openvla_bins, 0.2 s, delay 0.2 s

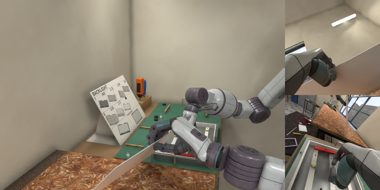R 199 246 1196, 1 96 28, -64 21 -73, 1, tips 24 42 133, 28 72 135, 9 55 78. L 41 138 767, -73 36 59, 43 90 -1, 0, tips 23 -46 151, 33 -62 153, 7 -64 153. Base. Camera 599, -1 -96 -28

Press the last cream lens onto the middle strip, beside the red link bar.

128 129 129 128 128 128 1 128 128 128 128 128 128 128 128 128 128 128 128 128 128 128 0 128 128 128 128 128 128 128 128 128 128 128 128
